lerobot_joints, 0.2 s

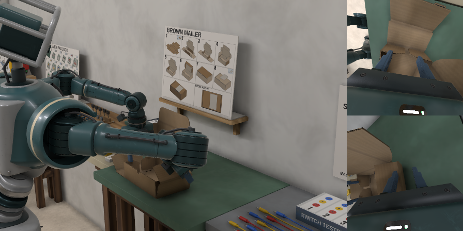R joints 85 52 -106 120 40 -52 96, 493 -151 80, 60 23 -77, -5 -94 -32, 39. L joints 87 29 -98 91 87 -80 150, 485 108 73, 1 0 -100, 100 -5 1, 65. Torso joints 373. Base. Camera -481 -1338 768, 59 75 -30, 78 -62 -2
{"right_j1.pos": 84.6, "right_j2.pos": 52.3, "right_j3.pos": -105.7, "right_j4.pos": 119.9, "right_j5.pos": 39.5, "right_j6.pos": -52.1, "right_j7.pos": 96.5, "right_grip.pos": 36, "left_j1.pos": 86.9, "left_j2.pos": 28.8, "left_j3.pos": -97.9, "left_j4.pos": 91.1, "left_j5.pos": 86.5, "left_j6.pos": -80.5, "left_j7.pos": 149.8, "left_grip.pos": 59, "t1.pos": 373.2, "forward.pos": 0.0, "left.pos": 0.0, "turn_left.pos": 0.0}

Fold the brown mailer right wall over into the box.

{"right_j1.pos": 80.2, "right_j2.pos": 50.3, "right_j3.pos": -103.0, "right_j4.pos": 121.3, "right_j5.pos": 29.9, "right_j6.pos": -52.9, "right_j7.pos": 104.7, "right_grip.pos": 33, "left_j1.pos": 86.0, "left_j2.pos": 28.5, "left_j3.pos": -98.4, "left_j4.pos": 90.0, "left_j5.pos": 86.4, "left_j6.pos": -79.9, "left_j7.pos": 149.2, "left_grip.pos": 60, "t1.pos": 372.7, "forward.pos": -0.1, "left.pos": 0.0, "turn_left.pos": 0.0}
